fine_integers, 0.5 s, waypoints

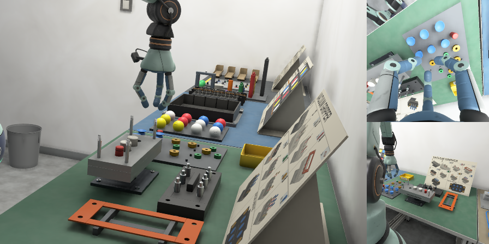R 422 190 143, -1 -1 -100, 92 39 -1, 32, tips 0 -23 146, 21 12 146, -21 12 146. Base. Camera 529 -1017 401, -2 97 -24, 99 4 10
42212,19000,14348,-17306,-26214,192,3155,0,-2348,14623,2061,1163,14650,-2094,1209,14629,0,0,0

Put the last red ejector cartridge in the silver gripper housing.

43549,27870,9228,-13250,-28483,37,3158,0,-2426,14635,2115,1212,14661,-2064,1199,14618,-74,-19,0
